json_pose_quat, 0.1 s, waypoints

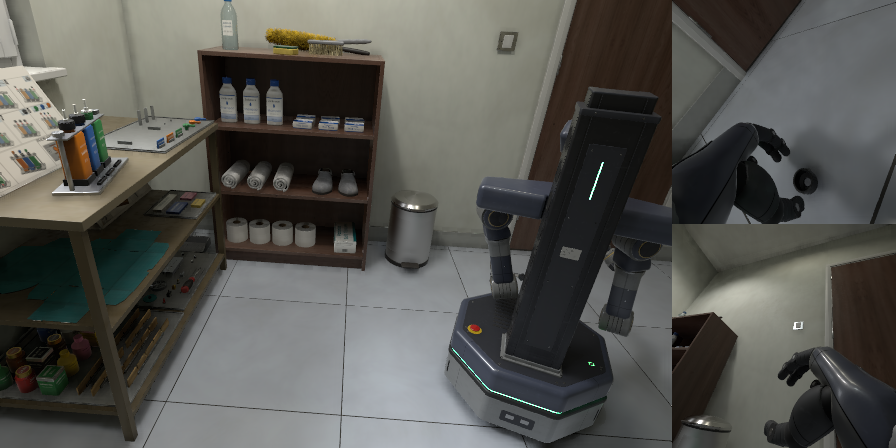R 455 -111 458, 31 94 -17, 30 8 95, 53, tips 14 13 124, 24 81 125, 6 81 125, -10 40 66, -22 39 60. L 491 102 70, 0 0 -100, -99 17 0, 53, tips 15 -13 124, 24 -81 125, 6 -81 125, -10 -41 66, -21 -39 59. Base. Camera -1315 225 1199, 83 34 -45, 40 -92 5
{"right": {"position": [0.455, -0.111, 0.458], "rotation": [0.017, 0.219, 0.734, 0.642], "gripper": 0.053, "thumb": [0.014, 0.013, 0.124], "index": [0.024, 0.081, 0.125], "middle": [0.006, 0.081, 0.125], "ring": [-0.010, 0.040, 0.066], "little": [-0.022, 0.039, 0.060]}, "left": {"position": [0.491, 0.102, 0.070], "rotation": [0.001, 0.644, -0.765, -0.001], "gripper": 0.053, "thumb": [0.015, -0.013, 0.124], "index": [0.024, -0.081, 0.125], "middle": [0.006, -0.081, 0.125], "ring": [-0.010, -0.041, 0.066], "little": [-0.021, -0.039, 0.059]}, "base": [0.000, 0.000, 0.000]}

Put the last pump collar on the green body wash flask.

{"right": {"position": [0.455, -0.110, 0.458], "rotation": [0.017, 0.219, 0.735, 0.642], "index": [0.025, 0.081, 0.125], "ring": [-0.010, 0.041, 0.066], "little": [-0.021, 0.039, 0.060]}, "left": {"position": [0.488, 0.103, 0.034], "rotation": [-0.001, 0.647, -0.762, 0.000], "little": [-0.021, -0.039, 0.060]}}
